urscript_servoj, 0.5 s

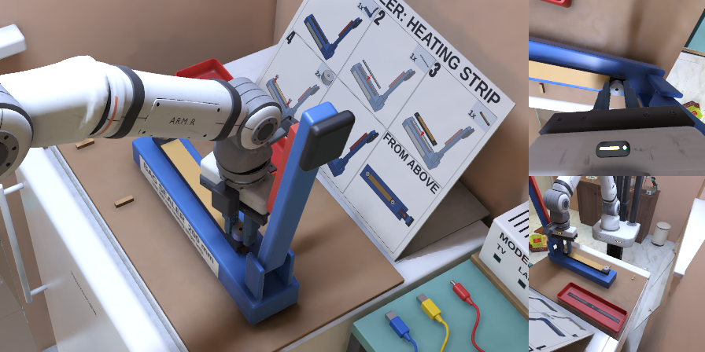R joints 2 24 101 -2 56 170, 581 -29 100, -1 -3 -100, 16 -99 3, 23. Torso joints 430. Base. Camera 73 -575 1077, 46 46 -76, 75 -66 6
servoj([0.0425, 0.4158, 1.7559, -0.0335, 0.9769, 2.9597])
rq_move(201)
set_torso([0.430])
set_base([0.000, 0.000, 0.0000])

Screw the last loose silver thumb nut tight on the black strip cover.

servoj([0.0391, 0.4135, 1.7574, -0.0433, 0.9748, 2.9625])
rq_move(166)
set_base([0.000, 0.000, -0.0001])
